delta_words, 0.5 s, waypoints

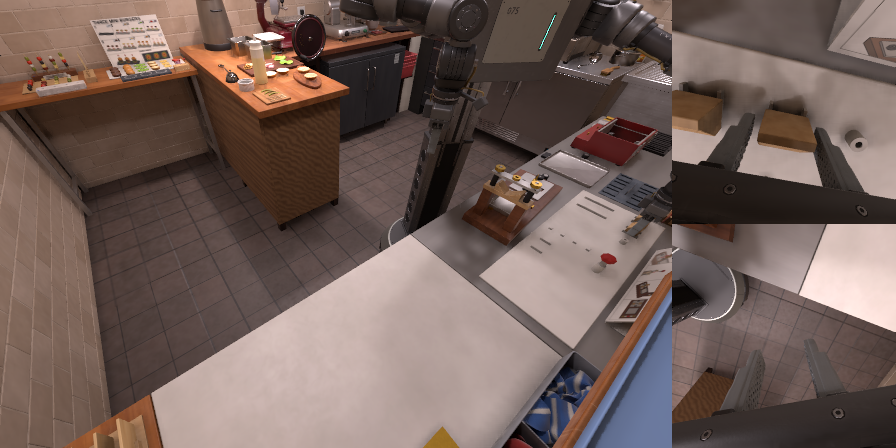R 273 398 712, 0 100 0, -35 0 -94, 42. L 1035 686 669, 0 100 1, -81 0 -58, 60. Base. Camera 1580, 0 71 70, 100 0 0

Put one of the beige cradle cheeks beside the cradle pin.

R left 1 L right 0 tipnear 1 close 38 B500500500
